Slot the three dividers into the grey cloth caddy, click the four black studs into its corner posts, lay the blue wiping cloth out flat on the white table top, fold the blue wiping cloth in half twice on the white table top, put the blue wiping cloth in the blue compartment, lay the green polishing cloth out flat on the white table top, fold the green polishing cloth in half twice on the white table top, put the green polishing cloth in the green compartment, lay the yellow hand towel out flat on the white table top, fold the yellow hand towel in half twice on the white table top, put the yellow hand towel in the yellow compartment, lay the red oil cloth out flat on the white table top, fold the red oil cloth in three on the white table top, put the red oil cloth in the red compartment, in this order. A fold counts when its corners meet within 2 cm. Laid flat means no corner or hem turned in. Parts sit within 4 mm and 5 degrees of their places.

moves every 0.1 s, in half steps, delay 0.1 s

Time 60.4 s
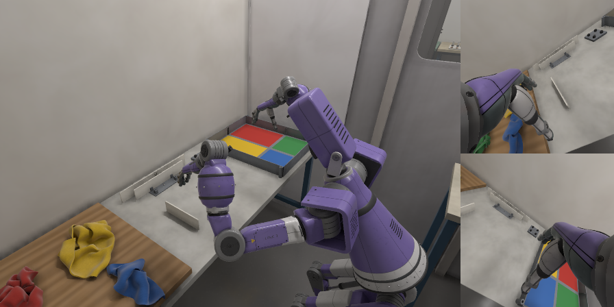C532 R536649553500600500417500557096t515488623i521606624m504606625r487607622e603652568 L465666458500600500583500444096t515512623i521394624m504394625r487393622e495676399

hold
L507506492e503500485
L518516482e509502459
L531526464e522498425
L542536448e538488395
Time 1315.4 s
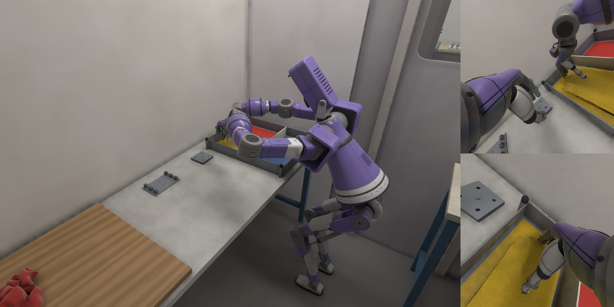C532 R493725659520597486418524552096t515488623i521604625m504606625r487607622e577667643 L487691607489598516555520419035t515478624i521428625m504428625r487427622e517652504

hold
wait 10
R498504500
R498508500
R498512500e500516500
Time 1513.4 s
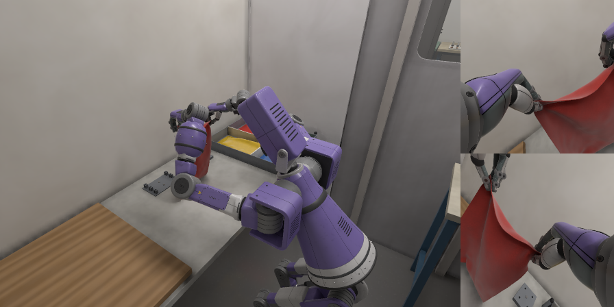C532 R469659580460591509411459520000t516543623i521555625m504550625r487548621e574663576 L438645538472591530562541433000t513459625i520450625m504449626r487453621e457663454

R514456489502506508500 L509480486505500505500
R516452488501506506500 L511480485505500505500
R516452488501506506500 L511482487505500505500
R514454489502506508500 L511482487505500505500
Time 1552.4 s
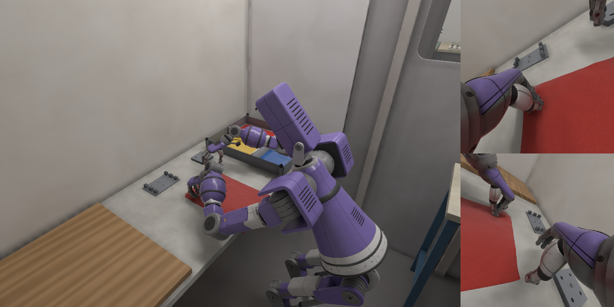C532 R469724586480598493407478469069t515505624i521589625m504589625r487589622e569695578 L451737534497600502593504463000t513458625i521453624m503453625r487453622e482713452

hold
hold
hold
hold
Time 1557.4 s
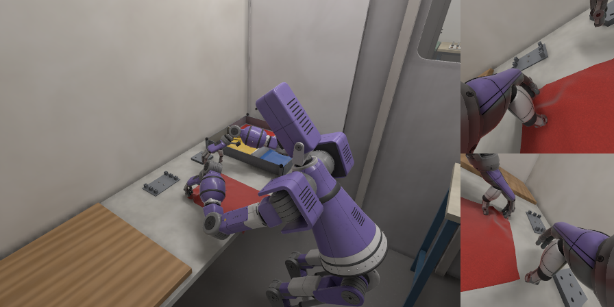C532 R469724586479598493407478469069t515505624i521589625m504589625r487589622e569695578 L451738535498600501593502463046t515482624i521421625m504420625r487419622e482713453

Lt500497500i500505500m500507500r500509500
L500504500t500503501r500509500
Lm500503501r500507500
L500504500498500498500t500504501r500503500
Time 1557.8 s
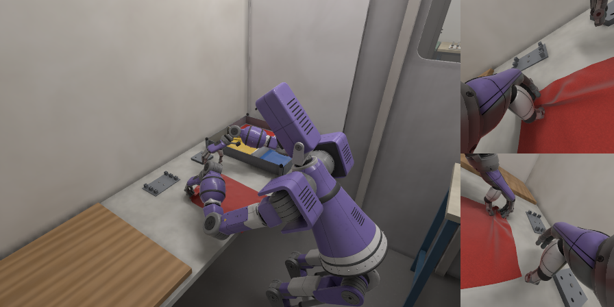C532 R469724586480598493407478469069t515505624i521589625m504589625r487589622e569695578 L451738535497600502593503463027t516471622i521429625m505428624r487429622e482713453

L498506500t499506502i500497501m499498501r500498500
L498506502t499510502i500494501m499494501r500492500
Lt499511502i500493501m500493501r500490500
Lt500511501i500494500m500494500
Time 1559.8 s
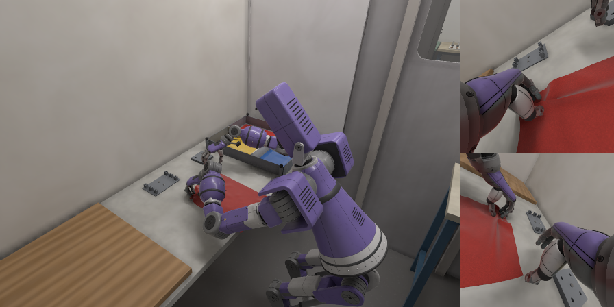C532 R469724586479598493407478469069t515505624i521589625m504589625r487589622e569695578 L450738535497600501593503463017t516466623i521436624m504432624r487434622e482712453

Lt499510502i500495501m500498501
Lt499510502i500496501m500498501
Lt499510501
Lt499510501m500499501
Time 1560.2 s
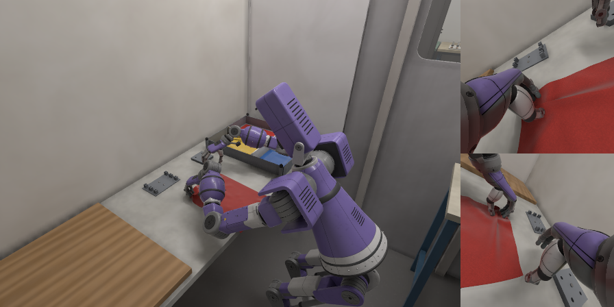C532 R469724586479598493407478469069t515505624i521589625m504589625r487589622e569695578 L450738535497600501593503463026t515471624i521431625m504431625r487430622e482712453

Lt500509501
Lt500508501
hold
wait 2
Lt501497500i500503500m500501500r500506500
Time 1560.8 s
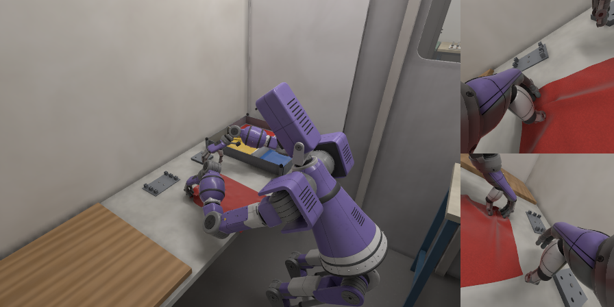C532 R469724586479598493407478469069t515505624i521589625m504589625r487589622e569695578 L450738535498600501593503463032t514478624i521430626m504431625r487430622e482712454

L502510500t501489498i500507498m500504499
Lt502481496i500511497m500506498
Lt502481495i500511497m500506498r500503500
Lt502487496m500504499r500503500
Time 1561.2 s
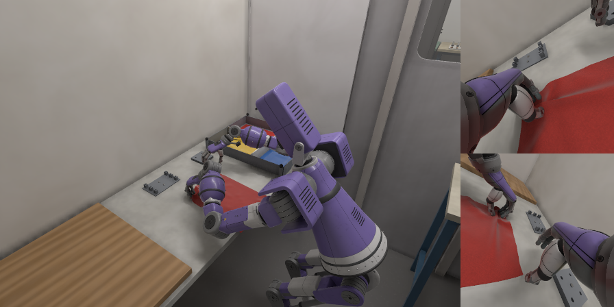C532 R469724586480598493407478469069t515505624i521589625m504589625r487589622e569695578 L450738535498600501593502463013t515465622i521438623m504436624r487436622e482712454

Lt501495499i500504500m500503501r500503500
Lm500502501r500503500
L500504498t500495499i500504499m500503500r500503500
L500504498t500493498i500505499m500504500r500503500
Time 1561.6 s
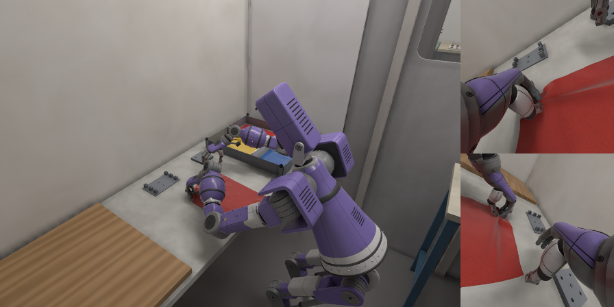C532 R469724586479598493407478469069t515505624i521589625m504589625r487589622e569695578 L450738535497600501593503463003t516459621i521443623m504439624r487439622e482712454

L502502498i499506499r500503500
Lt500492498m500504500
Li499507498m500504499r500503499
Lt501490497i500507498m500504499r500503499
Li500508497m500505498r500503500
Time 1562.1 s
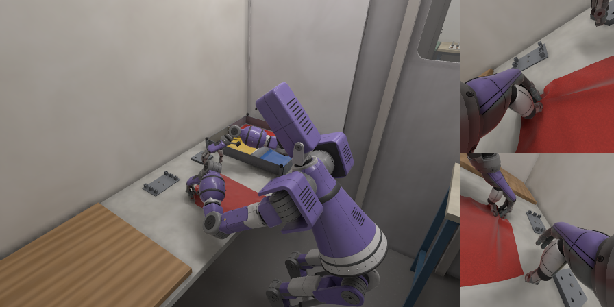C532 R469724586480598493407478469069t515505624i521589625m504589625r487589622e569695578 L450738535498600501593503463001t516458621i520443624m504441624r487443622e482712453

L498502498t501490496m500505499
Li500509497r500502500
Lt501489496
hold
Li499509497m501505498r500501500
Lt501488496i499510497
L500504500r500501500
Lr500501500
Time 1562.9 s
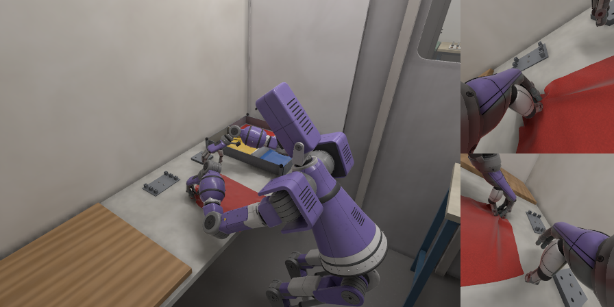C532 R469724586480598493407478469069t515505624i521589625m504589625r487589622e569695578 L450738535498600501593502463000t516459622i520444625m504444624r487447622e482712453

Lt501487495i500511496m500505498r500502500
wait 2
Lm500506498
hold
L500504498500500500500
R498500500500498500500 L500502500500500502500t501486495
R494500501500496500500 L500498500501500504500
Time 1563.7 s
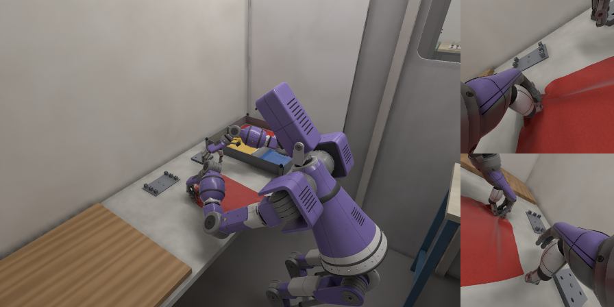C532 R469724586480598493407478469069t515505624i521589625m504589625r487589622e569695578 L450737535497600501593503464000t516459622i521444625m504444625r487449622e482712453

R488500501498496502500 L502492500503500505500
R484502502498494502500 L502486498504500509500t501486494i499512496m500506497r500501500
R484502502498492502500 L502486498505500515500
R484500502498492502500 L502488500509500521500e497502484
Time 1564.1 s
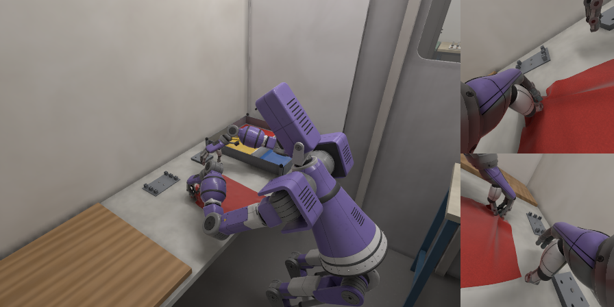C532 R466724586479597491409477465069t515505624i521589625m504589625r487589622e566694577 L450735535491600504593509464000t516459623i521444625m504444625r487449622e482713452

R484498503501494504500 L500488502510500526500t501485494
R482498502501494504500 L498488500510500528500
R482500504498492502500 L500490502510500528500m501506498
R482500504498492502500 L500490500510500528500i499512495r500501500
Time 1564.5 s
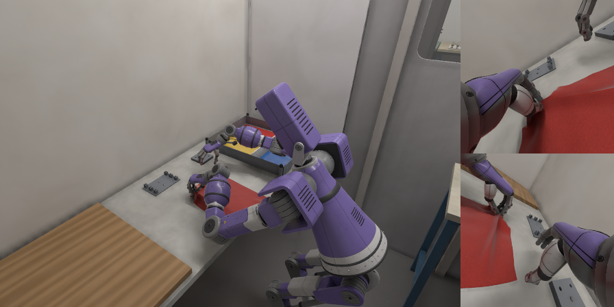C532 R462724587477597489412474460069t515505624i521589625m504589625r487589622e560693574 L449732535472595511589530465000t516459623i521444626m504444625r487450622e482714449

R484500503498492502500 L500492500510500528500
R484500502498492502500 L498490500512500528500m500507497
R484500502498494502500 L498490500512500528500
R484500502500494502500 L498492500510500528500
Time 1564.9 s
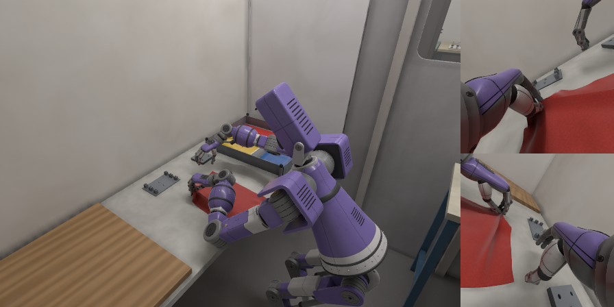C532 R458724587476596486415472455069t515505624i521589625m504589625r487589622e553688571 L448730536453586519580551469000t516459623i522444626m504445626r487450622e483717445

R486500503500494502500 L498492500510500525500e502504489
R488498503500496502500 L498494500508500519500
R496500499500498500500e470464476 L498496500504500509500
R498500498500498500500 L500500500501500504500
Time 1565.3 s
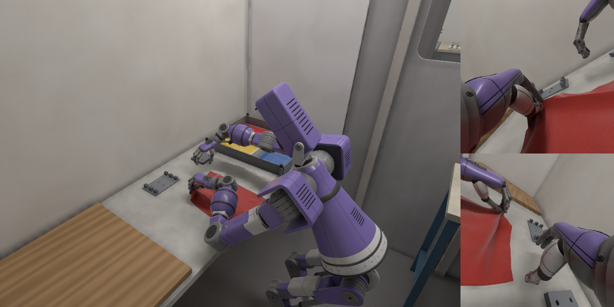C532 R456724587475596485417471452069t515505624i521589625m504589625r487589622e544680565 L447728536439576524571565472000t516459623i522444626m504445626r487451622e484718443

R500500500
hold
hold
hold
L500500500500504500500
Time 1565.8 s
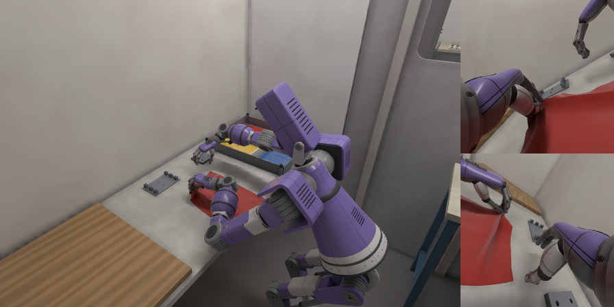C532 R456724587475596485417471452069t515505624i521589625m504589625r487589622e542677563 L447728536439575524570566473000t516459623i522444626m504445626r487451622e484718443

L498498498500512500500
L495500497500518500500
L495500497500522500500
L496498499500524500500
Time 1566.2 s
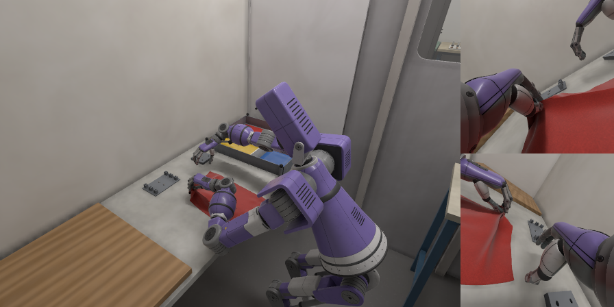C532 R456724587475596485417471452069t515505624i521589625m504589625r487589622e542677563 L447728536441575530567566466000t516459623i522444626m504445626r487451622e483717439

L495498497500524500500
L495498497500526500500
L495500495502526500500
L495500497502526500500e483476463
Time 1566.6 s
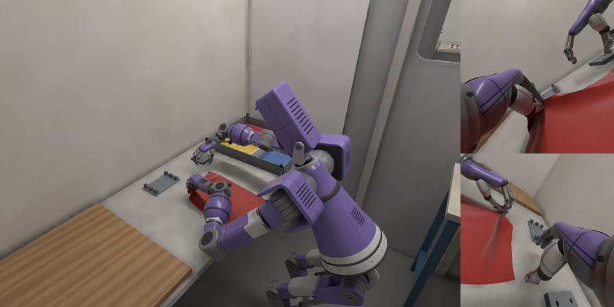C532 R456724587475596485417471452069t515505624i521589625m504589625r487589622e542677563 L446727536447575540559566454000t517459623i522444626m504445626r487451622e481714431

L495500497500526500500
L495498497500524498500
L495496497500524498500
L495498497500524500500
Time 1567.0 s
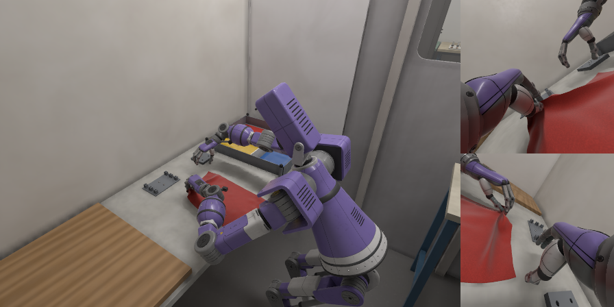C532 R456724587475596485417471452069t515505624i521589625m504589625r487589622e543678563 L446727536456575549550566444000t517459623i522444626m504445625r487451622e478709423

L493500497500526500500
L494500499500526500500
L494500499500524500500
L498498498502518500500
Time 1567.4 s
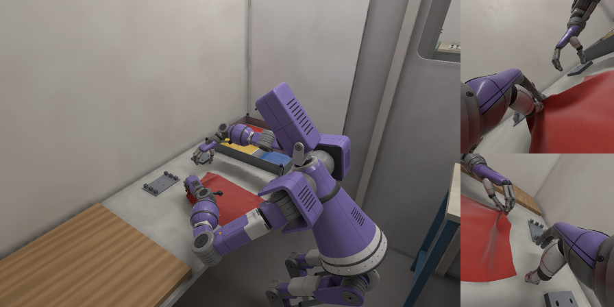C532 R456724587475596485417471452069t515505624i521589625m504589625r487589622e543678563 L445727536466575556538566435000t517459623i522444626m504445625r487451622e476704418

L498498498500514500500
hold
hold
L500502498
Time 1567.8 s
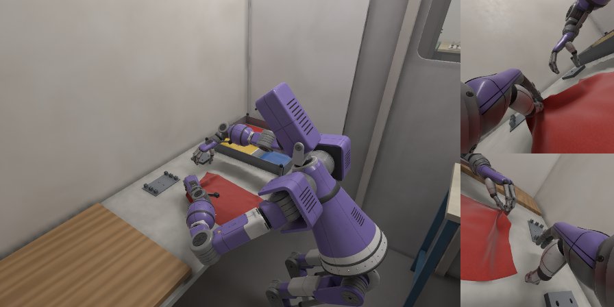C532 R456724587475596485417471452069t515505624i521589625m504589625r487589622e543678563 L445727536471575559532566432000t517459623i522444626m504445625r487451622e475701416

hold
hold
hold
L498500500500506500500
L498498500500512500500
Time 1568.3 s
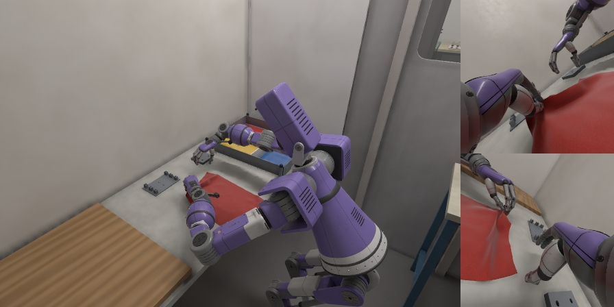C532 R456724587475596485417471452069t515505624i521589625m504589625r487589622e543678563 L445727536471575559533566432000t517459623i522444626m504445625r487451622e475701416

L496496499500518500500
L495498497500522500500
L493496497500524500500
L491496498500524498500
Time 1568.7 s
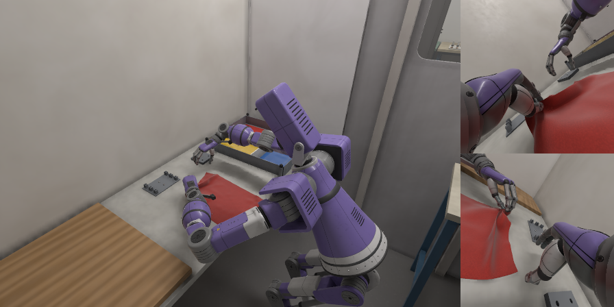C532 R456724587475596485417471452069t515505624i521589625m504589625r487589622e543678563 L444726535479575562524566429000t517459623i522444626m504445625r487451622e473696416

L491496498500524498500
L494496499500524500500t500484494
L494496499500524500500
L494496499500524500500
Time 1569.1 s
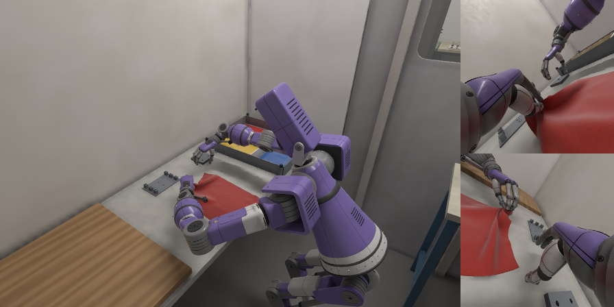C532 R456724587475596485417471452069t515505624i521589625m504589625r487589622e543678563 L443726535490575565510566425000t517459623i522444626m504445625r487451622e470687418

L493496497500524500500
L495498497500522498500i499513495
L496498499500518500500
L496498499500514500500
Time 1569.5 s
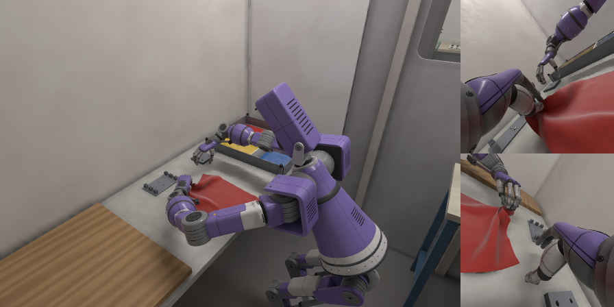C532 R456724587475596485417471452069t515505624i521589625m504589625r487589622e543678563 L442725535502575566497566425000t517459623i522444626m504445625r487451622e468682422

hold
Lr500501500
hold
hold
L500500502498494500500
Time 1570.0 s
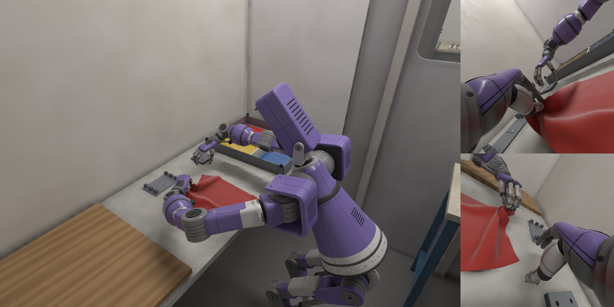C532 R456724587475596485417471452069t515505624i521589625m504589625r487589622e543678563 L442724535507575566493566425000t517459623i522444626m504445625r487451622e467681424

L498502502496488499500
L496502501494482499500
L497502503494476499500
L495502503494474499500
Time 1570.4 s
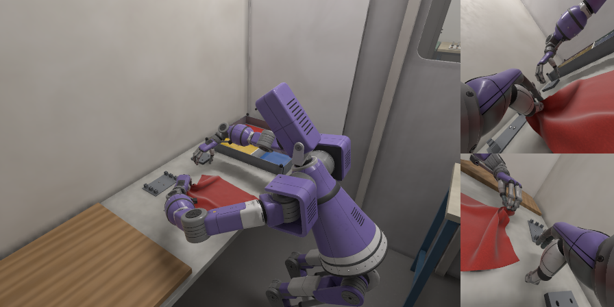C532 R456724587475596485417471452069t515505624i521589625m504589625r487589622e543678563 L441725535502577564499564423000t517459623i522444626m504445625r487451622e467681423

L494502501493474497500
L494502501493474497500
L497502503492474500500
L497502505492472500500
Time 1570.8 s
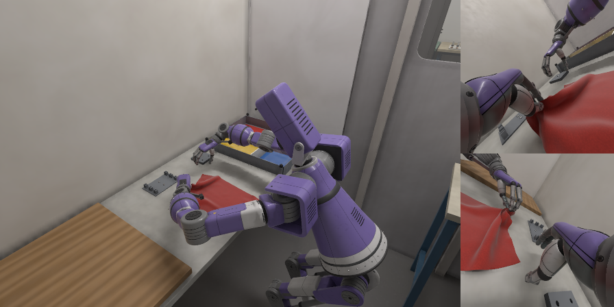C532 R456724587475596485417471452069t515505624i521589625m504589625r487589622e543678563 L440725535491580559516560421000t517459623i522444626m504445625r487451622e468680420

L497502505492474500500
L497504505493474497500
L497504503494474499500
L497504503492474502500e498498517
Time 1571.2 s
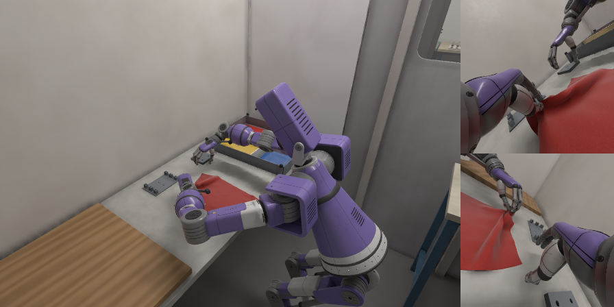C532 R456724587475596485417471452069t515505624i521589625m504589625r487589622e543678563 L438726536480584551532555423000t517459623i522444626m504445625r487451622e467680421

L495504505492474502500
L497502507493474504500
L499504506493472504500
L501504506493472504500
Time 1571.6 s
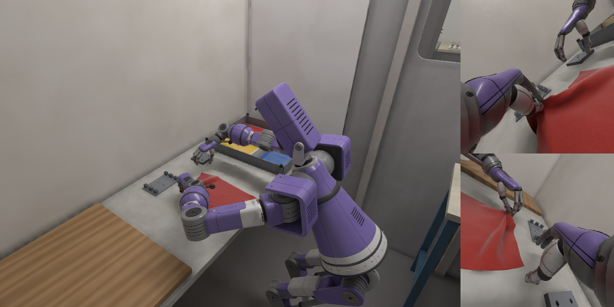C532 R456724587475596485417471452069t515505624i521589625m504589625r487589622e542677563 L437727536470586541547551428000t517459623i522445626m504445625r487451622e467680425

L499504504493474504500
L499502504493474506500
L497502505493474506500e500500539
Re502504502 L497504505493474504500
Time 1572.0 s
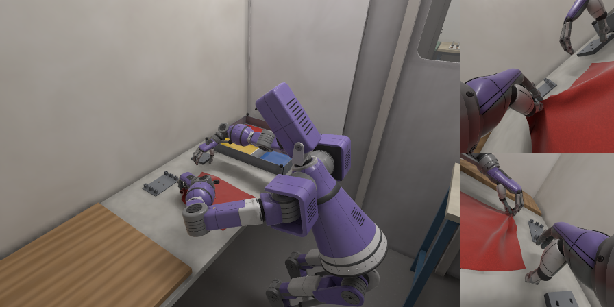C532 R456724587475596485417471452069t515505624i521589625m504589625r487589622e542677563 L436728537460587530559549436000t516459623i522445626m504445625r487451622e467682432

L497504505493474504500
L499504504493472506500
L500504502493474506500
L502506502495480503500
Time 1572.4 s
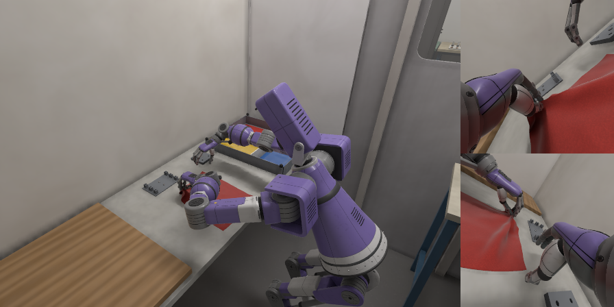C532 R456724587475596485417471452069t515505624i521589625m504589625r487589622e542678563 L436729537453586517569548447000t516459623i522445626m504445625r487451622e467683442

L502508502496486501500
L504510501498490500500
L506510501
L506510501498498500500
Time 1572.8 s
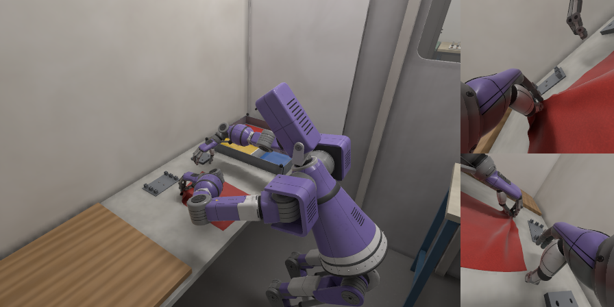C532 R456724587475596485417471452069t515505624i521589625m504589625r487589622e542678563 L436730537450586508575548454000t516459623i522445626m504445625r487451622e469685448

L506508499498496500500
L508508498
L508506498500498500500
L508504498e501496504
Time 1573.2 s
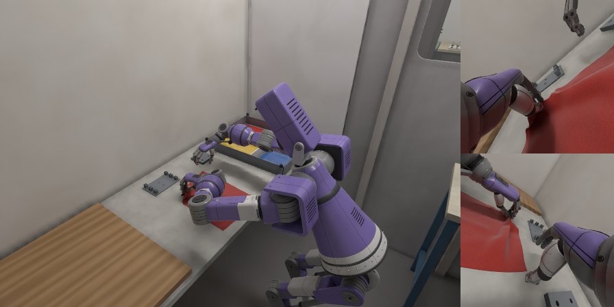C532 R456724587475596485417471452069t515505624i521589625m504589625r487589622e542678563 L438732537450586506576548455000t516459623i522445626m504445625r487451622e469686449

Re500500500 L508504500502500498500
L508502500
L510504498501500496500
L510502500
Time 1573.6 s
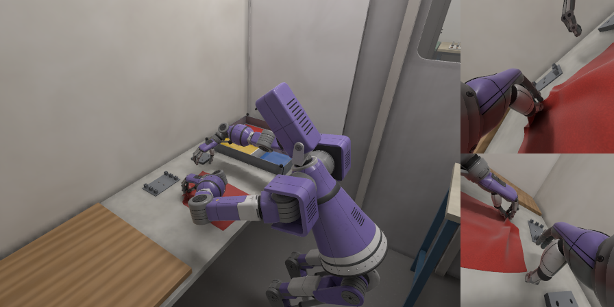C532 R456724587475596485417471452069t515505624i521589625m504589625r487589622e542678563 L439733537450587507576547456000t516459623i522445626m504445625r487451622e469686449

L510502500500502498500
L512504499501502496500
L510504500
L508502500502500498500
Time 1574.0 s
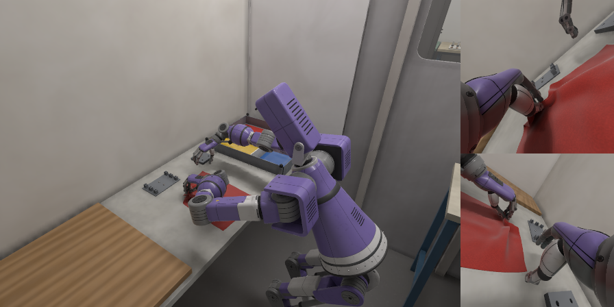C532 R456724587475596485417471452069t515505624i521589625m504589625r487589622e542678563 L442734537453588508577545455000t516459623i522445626m504445625r487451622e469687449

L510502498500502498500
L508502498499502496500
L506502499
hold
